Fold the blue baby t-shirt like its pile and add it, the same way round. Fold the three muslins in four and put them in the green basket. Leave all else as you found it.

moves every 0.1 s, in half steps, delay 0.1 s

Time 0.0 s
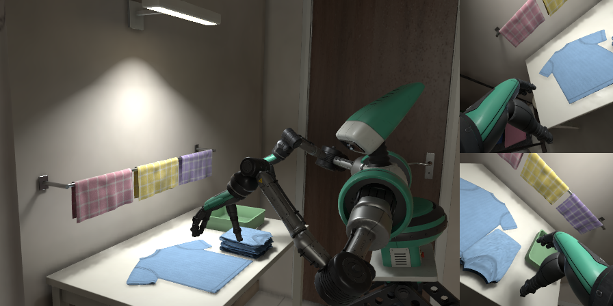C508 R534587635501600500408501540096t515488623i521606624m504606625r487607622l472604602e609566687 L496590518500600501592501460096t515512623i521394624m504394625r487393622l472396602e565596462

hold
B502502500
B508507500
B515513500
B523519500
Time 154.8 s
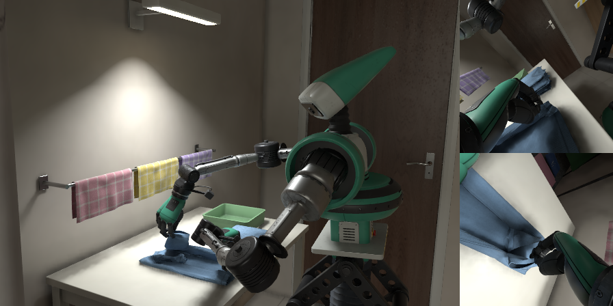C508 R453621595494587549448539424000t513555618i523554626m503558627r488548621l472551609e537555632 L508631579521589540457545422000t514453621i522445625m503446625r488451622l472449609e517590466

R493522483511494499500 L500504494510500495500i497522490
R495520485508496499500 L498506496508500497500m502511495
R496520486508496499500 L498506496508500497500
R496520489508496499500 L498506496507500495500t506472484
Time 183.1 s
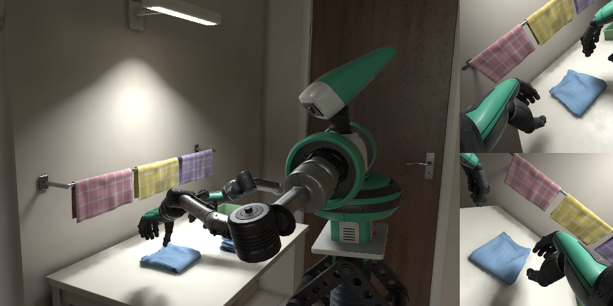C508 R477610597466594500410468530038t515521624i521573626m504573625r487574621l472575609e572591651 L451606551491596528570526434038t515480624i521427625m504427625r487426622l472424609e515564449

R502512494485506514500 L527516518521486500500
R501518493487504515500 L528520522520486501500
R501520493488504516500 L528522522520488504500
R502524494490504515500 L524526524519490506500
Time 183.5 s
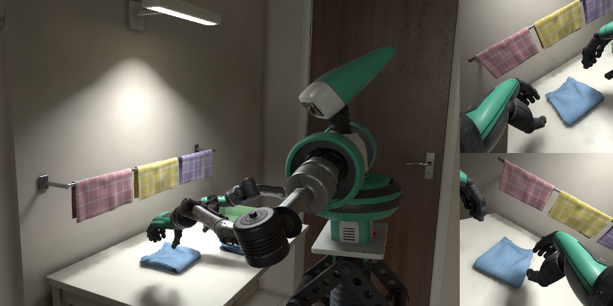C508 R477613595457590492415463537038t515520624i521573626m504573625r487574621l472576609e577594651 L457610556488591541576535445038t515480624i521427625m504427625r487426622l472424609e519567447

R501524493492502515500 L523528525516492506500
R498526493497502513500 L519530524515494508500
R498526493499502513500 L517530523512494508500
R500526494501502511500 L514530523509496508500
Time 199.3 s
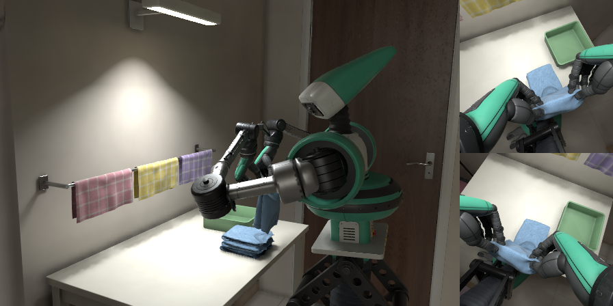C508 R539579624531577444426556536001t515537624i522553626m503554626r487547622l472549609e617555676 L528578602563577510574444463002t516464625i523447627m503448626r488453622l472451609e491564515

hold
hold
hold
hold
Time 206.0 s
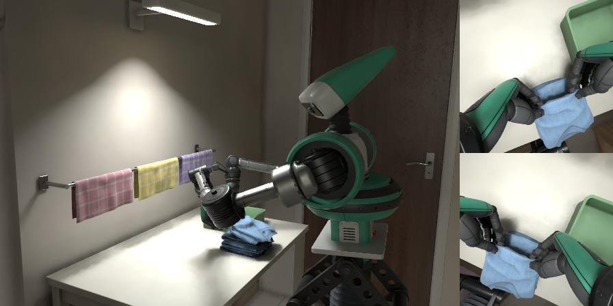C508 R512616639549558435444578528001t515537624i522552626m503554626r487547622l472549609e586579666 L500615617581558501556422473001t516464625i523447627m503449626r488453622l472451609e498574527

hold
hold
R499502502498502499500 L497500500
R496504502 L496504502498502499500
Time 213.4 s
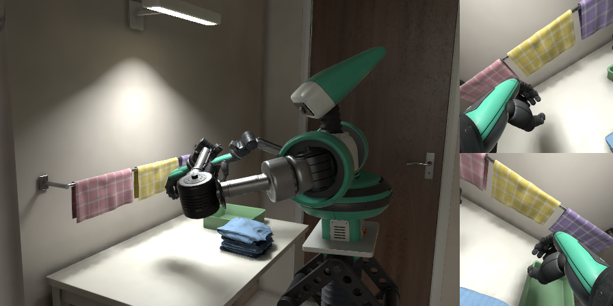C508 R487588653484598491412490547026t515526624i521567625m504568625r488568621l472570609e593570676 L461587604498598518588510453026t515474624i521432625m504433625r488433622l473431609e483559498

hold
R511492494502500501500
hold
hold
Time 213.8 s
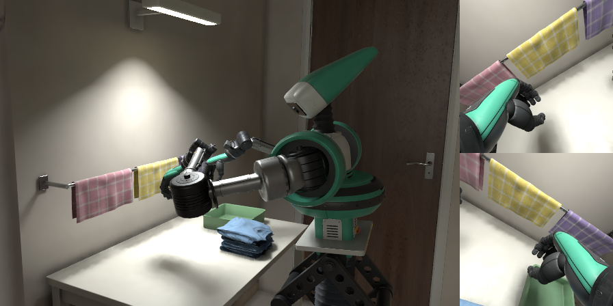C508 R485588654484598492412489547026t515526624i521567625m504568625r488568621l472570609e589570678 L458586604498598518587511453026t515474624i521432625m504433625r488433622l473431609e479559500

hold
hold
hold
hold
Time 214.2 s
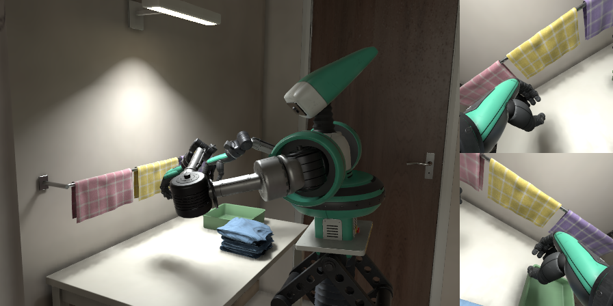C508 R484588655484598492412490547026t515526624i521567625m504568625r488568621l472570609e589570678 L457587605498598518588510453026t515474624i521432625m504433625r488433622l473431609e479559500

hold
hold
R497498500t500499500i500501500r500501500 L499498502t500501500i500499500m500499500r500498500l500498500
R494488500t500494500i500506500m500505500r500506500l500506500 L496488502t500506500i500495500m500494500r500494500l500494500
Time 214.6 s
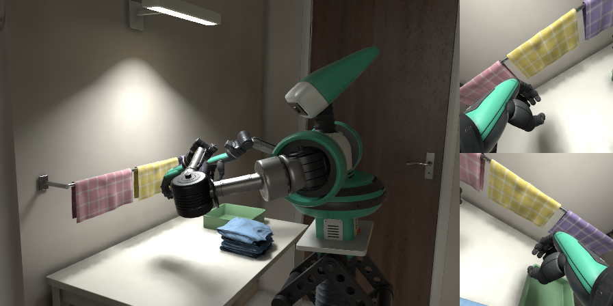C508 R485588654484598492412490547027t515526624i521567625m504568625r488568621l472570609e589570678 L458587605498598518588510453026t515474624i521432625m504433625r488432622l473430609e479559500

R493476499503500500500 L495476503499500502500
R489466498 L493466505499500504500
R484462497504500501500 L492460506499500504500
R482458500504500501500 L486456507
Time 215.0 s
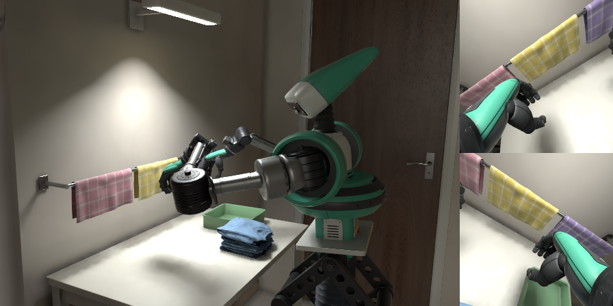C508 R482582654484598494412489547037t515521624i521573625m504573625r488574621l472576609e584570678 L456580606496598517587512453037t515479624i521427625m504427625r488427622l473425609e478556502

R479456503504500501500 L484454510497500503500
R475454502504500501500 L480454511
R472452505 L477452514499498504500
R468452506504502501500 L474452515499498504500
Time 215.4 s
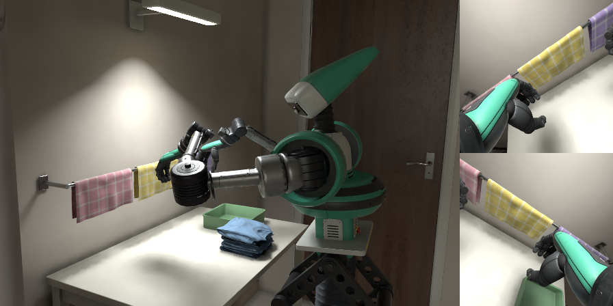C508 R477572655483599496413487547038t515521624i521573625m504573625r488574621l472576609e576568676 L452571608494599516587513453037t515480624i521427625m504427625r488427622l473425609e477552507

R467454508 L473454516499500504500
R464456511503500500500 L469456518e499472523
R463456512503500500500 L466458518499500502500e499470526
R460460515 L463460518
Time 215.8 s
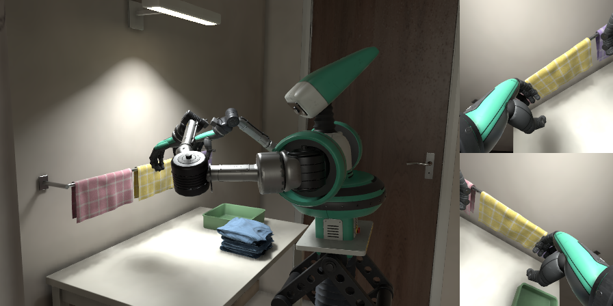C508 R471564657484599498413486547038t515521624i521573625m504573625r488574621l472576609e568565675 L446563611492599515587514453037t515480624i521427625m504427625r488427622l473425609e477548511

R459466517502500501500 L462466520
R455466521 L456466523
R453468523 L455470524
R452472525 L455474524
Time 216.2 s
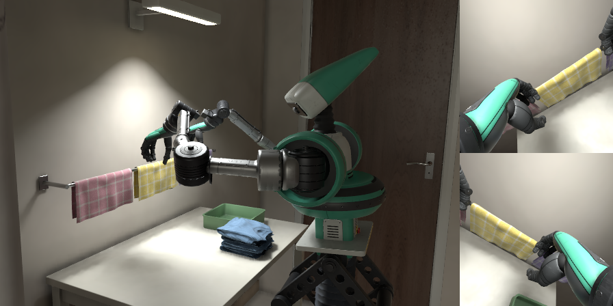C508 R461557662483599499413486547038t515521624i521573625m504573625r488574621l472576609e559561672 L438555616492599515587514453037t515480624i521427625m504427625r488427622l473425609e477543517

R455478524 L455480524
R456486523 L456488523
R460494521 L460496521
R466504518 L467506516
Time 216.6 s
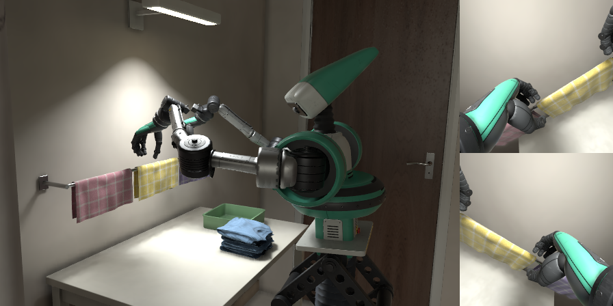C508 R452553667484599499413486547038t515521624i521573625m504573625r488574621l472576609e552556668 L428552621492599515587514453037t515480624i521427625m504427625r488427622l473425609e479539526

R470510516 L471512515
R475516513 L475516513
R481516510 L481516510
R489510506 L488510505
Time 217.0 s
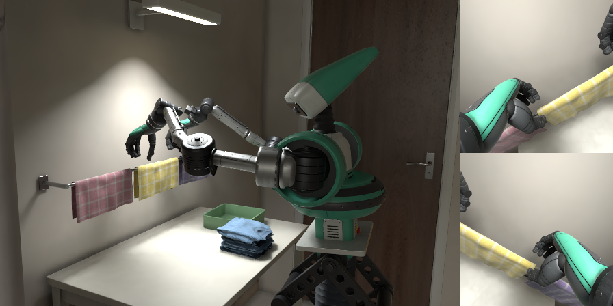C508 R446556670483599499413486547038t515521624i521573625m504573625r488574621l472576609e548555666 L423554624492599515587514453037t515480624i521427625m504427625r488427622l473425609e481539532

L496504502
hold
hold
hold
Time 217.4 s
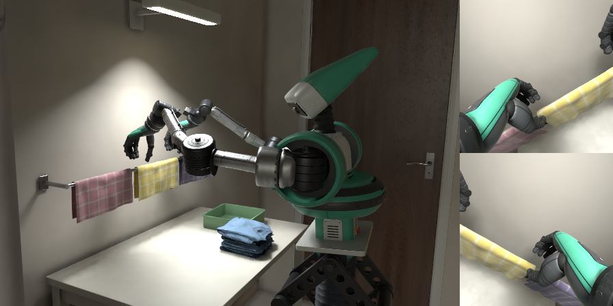C508 R445556671483599499413485547038t515521624i521573625m504573625r488574621l472576609e547555665 L421555625492599515587514453037t515480624i521427625m504427625r488427622l473425609e481539533

R500500500
R500504500 L500504500
R500512500 L500510500
R499518502 L499518502
R497524500e507506504 L499524502
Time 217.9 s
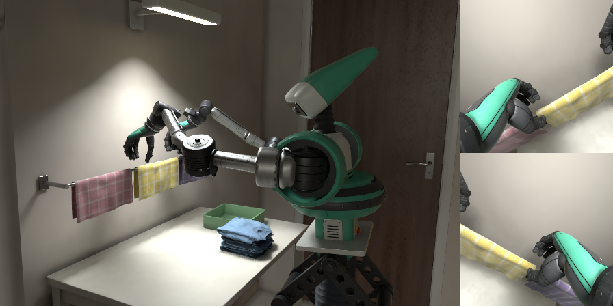C508 R445558671483599499413485547038t515521624i521573625m504573625r488574621l472576609e548556665 L421557625492599515587514453037t515480624i521427625m504427625r488427622l473425609e481540532

R497528500 L499528502
R499530502 L497530500
R499528502 L497528500
R499522502 L499522502
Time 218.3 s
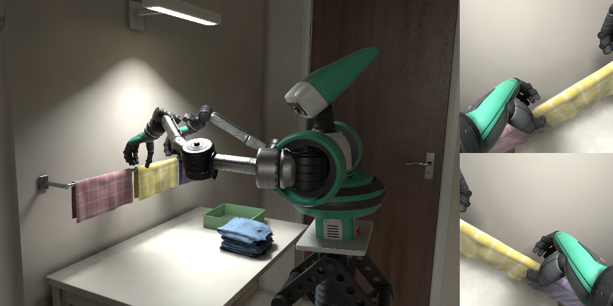C508 R444563671483599499413485547038t515521624i521573625m504573625r488574621l472576609e549558666 L421562625492599515587514453037t515480624i521427625m504427625r488427622l473425609e481543532

R499514502 L500514500
R500508500
hold
hold
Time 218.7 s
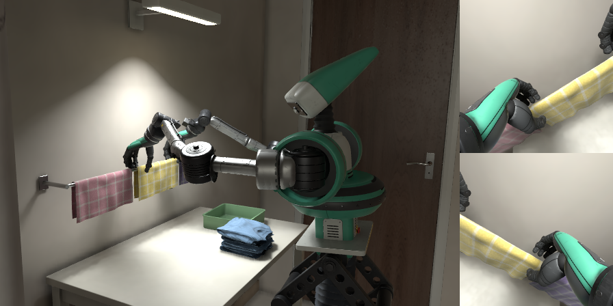C508 R444567671483599499413485547038t515521624i521573625m504573625r488574621l472576609e550560666 L421566625492599515587514453037t515480624i521427625m504427625r488427622l473425609e481545532

hold
L500500500
Rt500505500i500495500m500495500r500495500l500494500 Lt500495500i500505500m500505500r500506500l500506500
hold
Rt500505500i500495500m500495500r500495500l501494500 Li500505500m500505500r500506500l500506500
Rt500504500i500495500m500495500r500495500l501495500 Lt500497500i500505500m500505500r500506500l500505500
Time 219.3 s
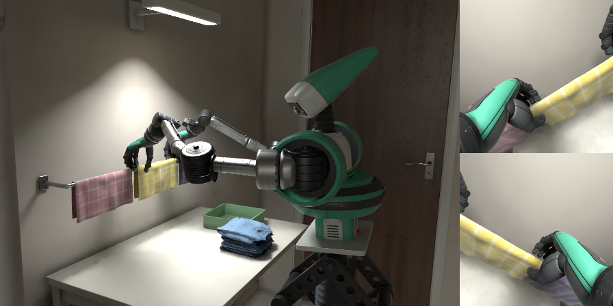C508 R444567671483599499413485547029t515525624i521569625m504568625r488569621l472571609e550560666 L421566625492599515587514453029t515475624i521432625m504431625r488432622l473430609e481545532

Rt500503500i500495500m500495500r500496500l500495500 Lt500497500i500505500m500505500r500506500l500505500
Rt500504500i500495500m500495500r500495500l500495500 Lt500497500i500505500m500505500r500506500l500504500
Rt500504500i500495500m500495500r500495500l500495500 Lt500496500i500506500m500505500r500506500l500504500
Rt500504500i500495500m500495500r500495500l500495500 Li500506500m500505500r500504499l500504500
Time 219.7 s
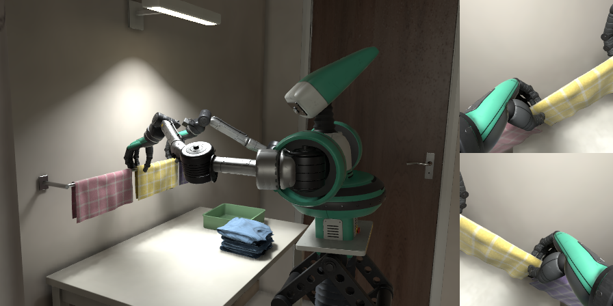C508 R444567671483599499413485547019t515529624i521563625m504562625r488564621l472564609e550560666 L420566625492598515587515453021t515472624i521436626m504436626r488438622l472436609e481545532

Rt500504500i500495500m500495500r500495500l500495500 Lt500496500i500507499m500506499r500501499l500504500
Rt500504500i500495500m500494500r500495500l500495500 Lt500496500i500509499m500507499l500504500
Rt500504500i500494500m500494499r500495500l500495500 Lt500496500i500504499m500507499l500504500
Rt500506500i500493500m500493499r500495500l500495500 Lt500496500m500502499l500504500
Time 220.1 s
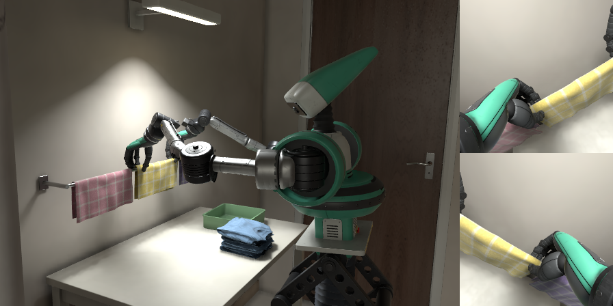C508 R443567671483599499413485547012t515532625i521559626m504559627r488558622l472558609e550560666 L420566626492598515587515453013t515468624i522439627m504439627r488440622l472441609e481544532

Rt500502500i500491499m500497499r500494500l500495500 Lt500496500l500504500
Rt500502499i500489497r500499499l500495500 Lt500496500l500504500
Rt500510497i499491497m500494497r500496498l501495500 Lt500495500l500505500
Rt501516496i499488496m500492497 Lt500494500l500502500
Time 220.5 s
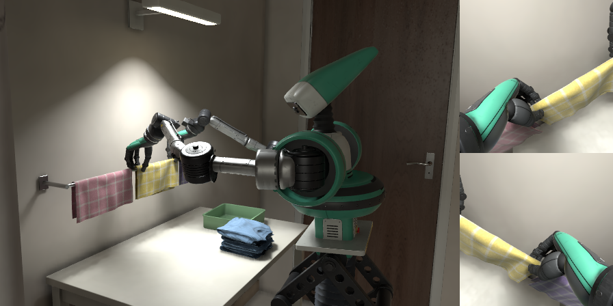C508 R443567672483598499413485547012t515531625i522557627m504558627r487556622l472552609e550559666 L420566626492599515587515453012t515465625i522439627m504438626r488439622l472445609e481545532

Rt501520494i498486495m501492497 Lt500493499l501500500
Rr501497499l500499500 Lt500492497i499507498m500504498
Lt501489496i499510497m500506498l501502500
Rt502519494 Lt501489496l500501500
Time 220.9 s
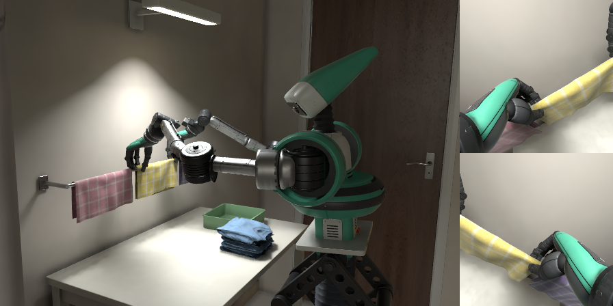C508 R443567671483598499413485547010t515532625i521557627m504558627r487556622l473549609e550559666 L420566626492599515587515453011t515464625i521438627m504438626r488439622l473445610e481544532

Lt501489497
Ll500502499
Rm500491496 Lm501506498
Lt501487496i499511497r500501500
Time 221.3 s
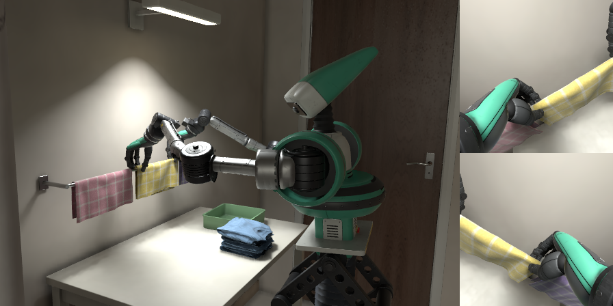C508 R443567671483598499413485547010t515532625i521557627m504558627r487556622l473549609e550559666 L420566626492599515587515453011t515464625i521439626m503439626r488439622l472445610e481544532

Lt501489497i499509498
hold
Lt501488496i500510497r500502499
Lt501486496i500511497
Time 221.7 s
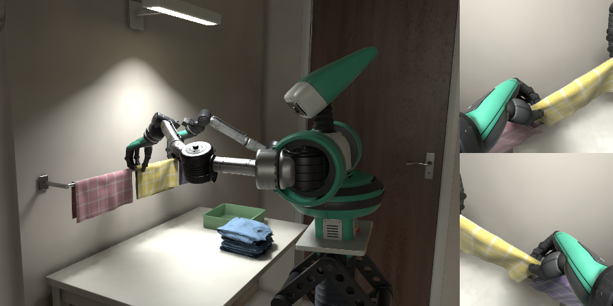C508 R443567671483598499413485547010t515532625i521557627m504558627r487556622l473549609e550559666 L420566626492599515587515453011t515465625i521439627m504439627r488439622l472446609e481544532

Lt501485495i499511496m500507497
Lt501484495i499512496
Lt501483494
Lt502482494i499513496m500508497
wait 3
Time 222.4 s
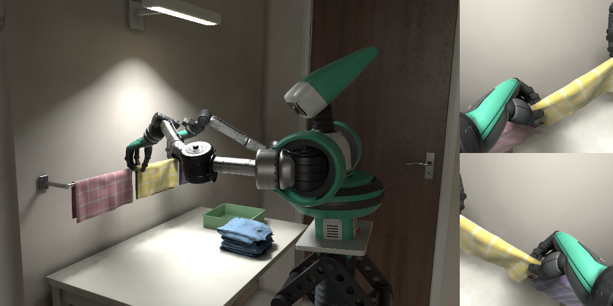C508 R443567671483598499413485547010t515532625i521557627m504558627r487556622l473549609e550559666 L420566626492599515587515453010t515464625i521439627m503439627r488440621l472446609e481544532

R504500498 L504498498
L504496498
R504498498 L504494498
R503496500 L501492498
R503492500 L501490498
R503490500 L504488498
R503488497 L504484498e500488497
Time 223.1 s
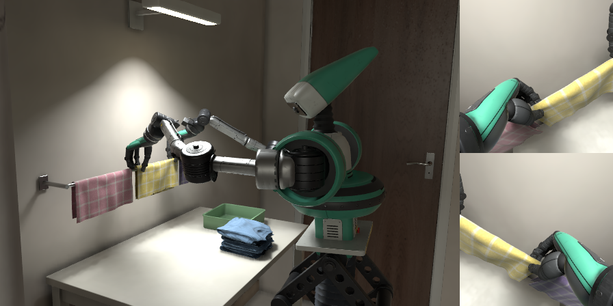C508 R443566672483599499413486547010t515532625i521556627m504557627r487555622l473549609e549559666 L420566626492599515587514453010t515465625i521440627m503439627r488440621l472447609e481544532

R504486498 L504482498
R504484498 L503480500
R503490500t501515495i499491497 L501488498
R496494502t501514495m500497499 L497498500
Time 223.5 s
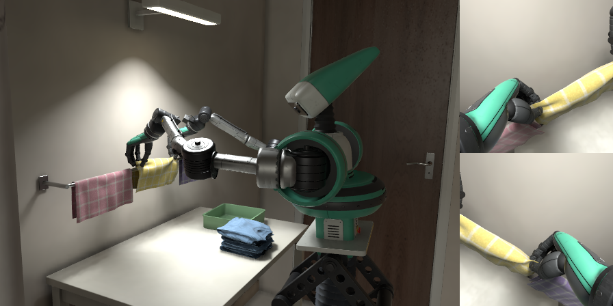C508 R444563671483598499413485547000t516537624i521551626m504552625r488553621l473549609e549558666 L421562625491598516587515453000t516459624i521444625m504444625r488441621l473447609e481542532

R496492502t501515495i500491496 L497496500
R500488500 L500490500
R504484498m500497499 L503484500
R504480498 L503482500
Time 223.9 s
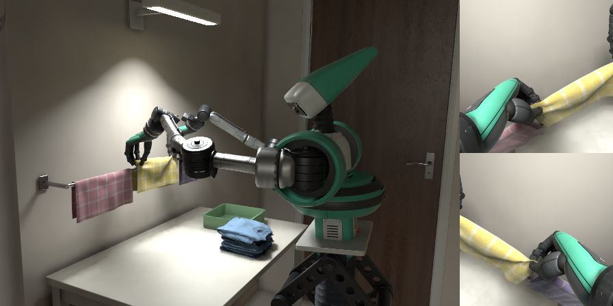C508 R443562671483599499413485547000t516537624i522552626m504552625r488553621l473549609e548557665 L420560626492599515587514453000t515459624i521444625m504445625r488441621l473447609e481541533

R501480498 L501480498
R500480500 L501480498
R500480500 L501480498
R501486498 L501488498
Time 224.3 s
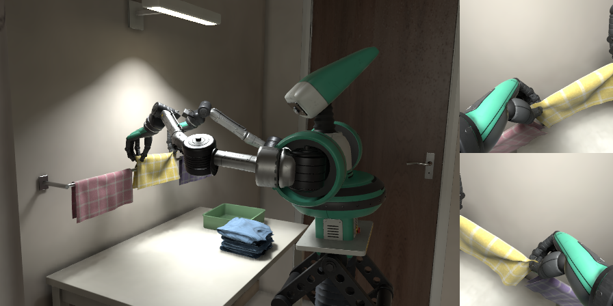C508 R444557671483599499413485547000t516537624i522552626m504552625r488553621l473549609e547555665 L420556626492598515587515453000t515459624i521444625m504445625r488441621l473447609e482539534

L500494500
hold
hold
hold
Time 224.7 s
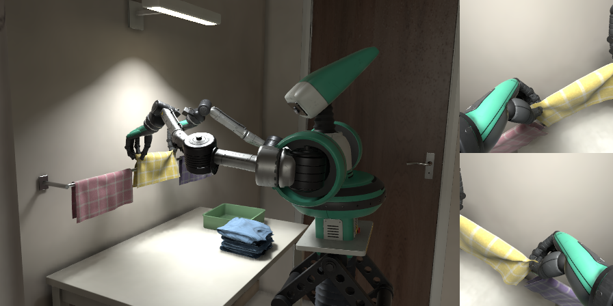C508 R444557671483599499413485547000t516537624i522552626m504552625r488553621l473549609e547554665 L420555626492599515587515453000t515459624i521444625m504445625r488441621l473447609e482538534

hold
hold
hold
hold
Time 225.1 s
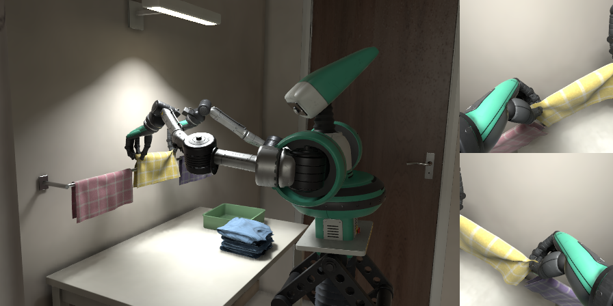C508 R444557671483599499413485547000t516537624i522552626m504552625r488553621l473549609e547554665 L420555626492599515587515453000t515459624i521444625m504445625r488441621l473447609e482538534

hold
hold
hold
hold
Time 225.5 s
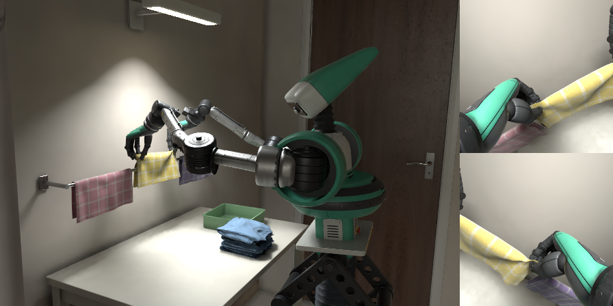C508 R444557671483599499413485547000t516537624i522552626m504552625r488553621l473549609e547554665 L420555626492599515587515453000t515459624i521444625m504445625r488441621l473447609e482538534

hold
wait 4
R500492500t501518493i498489496m500496498r500499500 L501492498t502484493i500510496m501503498
R500486500t503530486i497482492m501492496r500497499 L501486498t503473487i499516493m501507497r500502499l500501500
R501482498t504537480i497478489m501490494r500496499 L503482500t505466481i498521490m501509496r500503499
